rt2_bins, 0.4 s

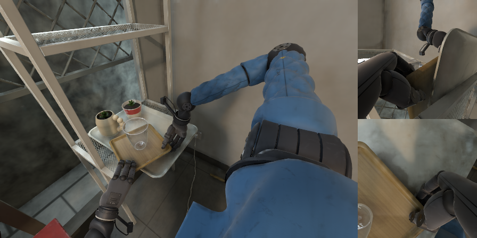R 433 -385 741, 21 72 -66, -1 -67 -74, 5, tips 17 35 123, 25 58 124, 6 55 125, -13 54 122. L 492 -235 739, 58 -81 -11, 33 35 -88, 3, tips 17 -38 124, 25 -61 125, 6 -53 124, -13 -52 120. Camera 172 -75 1209, 42 -66 -62, -85 -53 0

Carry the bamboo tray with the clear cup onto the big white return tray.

0 128 127 120 127 129 130 255 128 128 128 128 128 128 128 128 128 128 127 127 128 128 120 128 128 128 255 128 128 128 128 128 128 128 128 128 128 128 128
